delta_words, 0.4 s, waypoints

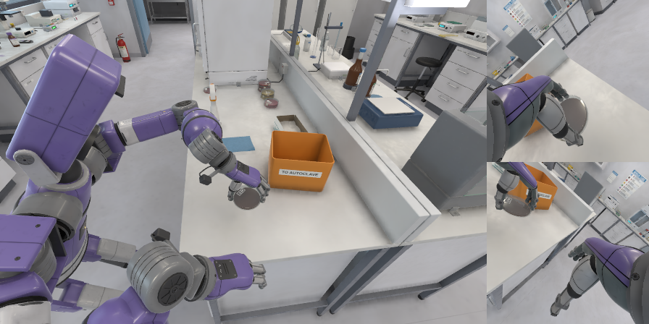R -17 512 171, 0 100 0, 92 0 38, 96, tips 15 -12 123, 21 106 124, 4 106 125, -13 107 122. L 22 540 426, 1 100 4, -100 1 1, 83, tips 15 2 125, 21 -95 126, 4 -97 125, -13 -93 121. Camera 673, 1 68 74, 100 -2 0

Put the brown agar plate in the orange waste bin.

R down 1 tipaway 0 L right 92 up 77 away 106 tipaway 3 ccw 3 tipright 1 close 15t499485501i500508501m500504500r500503500
